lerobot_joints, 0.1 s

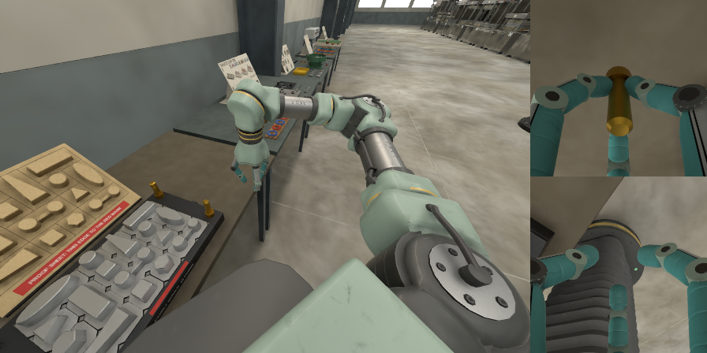R joints 93 49 -81 116 -126 123 -19, 440 -228 110, 1 0 -100, -72 -70 -1, 40, tips 0 -29 146, 24 14 147, -25 14 147. L joints 101 78 -100 86 -124 111 -67, 431 559 65, 1 0 -100, 77 -64 0, 12, tips 0 15 146, 12 -8 146, -11 -6 145. Torso joints 325. Base. Camera 94 -44 495, 61 -40 -69, -55 -84 0
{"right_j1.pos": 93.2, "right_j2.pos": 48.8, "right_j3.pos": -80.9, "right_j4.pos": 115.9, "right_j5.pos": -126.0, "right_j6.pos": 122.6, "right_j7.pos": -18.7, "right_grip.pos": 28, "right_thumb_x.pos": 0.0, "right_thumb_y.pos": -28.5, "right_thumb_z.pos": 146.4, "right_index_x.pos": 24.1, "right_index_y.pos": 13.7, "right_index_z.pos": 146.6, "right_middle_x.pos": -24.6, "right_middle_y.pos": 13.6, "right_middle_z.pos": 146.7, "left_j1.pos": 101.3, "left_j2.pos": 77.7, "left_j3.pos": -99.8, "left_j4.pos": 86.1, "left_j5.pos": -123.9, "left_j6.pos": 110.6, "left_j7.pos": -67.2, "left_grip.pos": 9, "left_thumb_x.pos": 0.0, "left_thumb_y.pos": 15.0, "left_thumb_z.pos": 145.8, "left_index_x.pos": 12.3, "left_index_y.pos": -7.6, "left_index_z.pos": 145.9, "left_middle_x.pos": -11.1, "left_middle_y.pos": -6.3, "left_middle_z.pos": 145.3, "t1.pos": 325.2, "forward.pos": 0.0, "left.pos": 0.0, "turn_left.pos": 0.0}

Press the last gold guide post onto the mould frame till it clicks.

{"right_j1.pos": 92.0, "right_j2.pos": 56.6, "right_j3.pos": -80.8, "right_j4.pos": 122.5, "right_j5.pos": -125.8, "right_j6.pos": 122.2, "right_j7.pos": -17.8, "right_grip.pos": 29, "right_thumb_x.pos": 0.0, "right_thumb_y.pos": -28.7, "right_thumb_z.pos": 146.4, "right_index_x.pos": 23.7, "right_index_y.pos": 13.8, "right_index_z.pos": 146.2, "right_middle_x.pos": -24.9, "right_middle_y.pos": 13.7, "right_middle_z.pos": 146.8, "left_j1.pos": 102.2, "left_j2.pos": 77.4, "left_j3.pos": -98.9, "left_j4.pos": 101.0, "left_j5.pos": -123.7, "left_j6.pos": 112.6, "left_j7.pos": -53.0, "left_grip.pos": 0, "left_thumb_x.pos": 0.0, "left_thumb_y.pos": -0.9, "left_thumb_z.pos": 137.8, "left_index_x.pos": -6.6, "left_index_y.pos": 5.5, "left_index_z.pos": 133.0, "left_middle_x.pos": 6.8, "left_middle_y.pos": 3.7, "left_middle_z.pos": 134.4, "t1.pos": 324.8, "forward.pos": -0.1, "left.pos": 0.1, "turn_left.pos": 0.0}
